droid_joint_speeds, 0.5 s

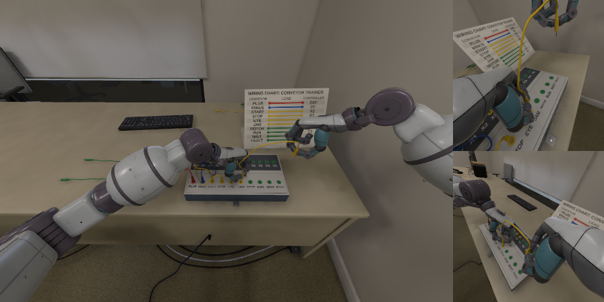R joints 64 64 -29 119 89 -67 13, 616 -233 228, -20 31 -93, 83 56 1, 0, tips 26 43 133, 27 68 135, 9 56 79. L joints 70 34 -55 114 57 -63 28, 621 -62 89, -20 -29 -94, -76 65 -4, 0, tips 24 -44 133, 28 -69 135, 9 -55 79. Torso joints 414. Base. Head 0 45. Camera 225 0 628, 71 0 -71, 0 -100 0

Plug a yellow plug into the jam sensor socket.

[-0.05, 0.03, 0.01, -0.02, 0.02, 0.04, -0.03, 1.00, 0.000, 0.000, 0.000, 0.000, 0.000, 0.000, 0.000, 0.000, 0.000, 0.00, 0.00, 0.00, 0.00, 0.00, 0.00, 0.00, 1.00, 0.000, 0.000, 0.000, 0.000, 0.000, 0.000, 0.000, 0.000, 0.000, 0.000, 0.000, 0.000, 0.000, 0.00, 0.00]
